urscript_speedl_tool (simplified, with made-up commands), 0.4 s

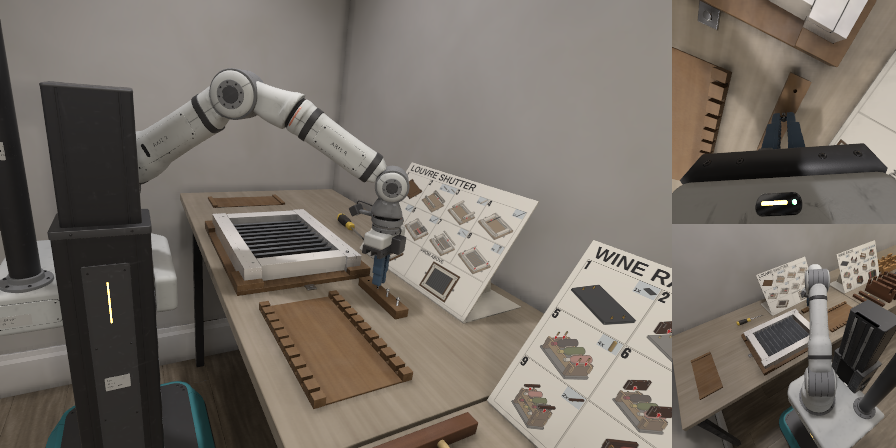R 138 399 816, 1 100 1, 58 -1 82, 8. Base. Camera 445, 3 32 95, 100 -9 0

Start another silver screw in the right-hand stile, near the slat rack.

speedl(in_tool([0.002, 0.001, -0.024, 0.00, 0.00, 0.00]), a=5)
rq_move(254)
set_base([0.000, 0.000, 0.000])
